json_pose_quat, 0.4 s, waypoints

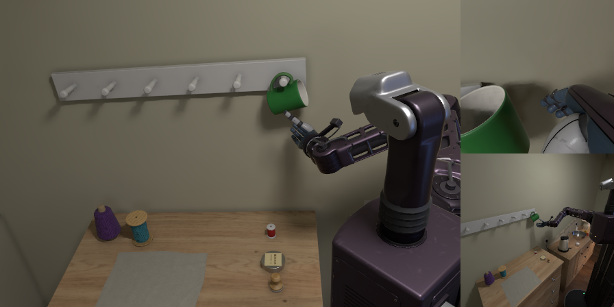R 588 -321 426, 92 3 38, 30 -67 -68, 81, tips 13 -17 100, 18 96 101, 3 96 101, -11 97 98, -24 94 81. Camera -202 457 1059, 68 -48 -55, -63 -77 -11
{"arm": {"position": [0.588, -0.321, 0.426], "rotation": [0.347, -0.512, 0.217, -0.755], "gripper": 0.081, "thumb": [0.013, -0.017, 0.100], "index": [0.018, 0.096, 0.101], "middle": [0.003, 0.096, 0.101], "ring": [-0.011, 0.097, 0.098], "little": [-0.024, 0.094, 0.081]}}

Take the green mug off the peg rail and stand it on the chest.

{"arm": {"position": [0.627, -0.351, 0.466], "rotation": [0.288, -0.494, 0.257, -0.779], "thumb": [0.013, -0.017, 0.099], "middle": [0.003, 0.096, 0.102], "ring": [-0.011, 0.097, 0.099]}}
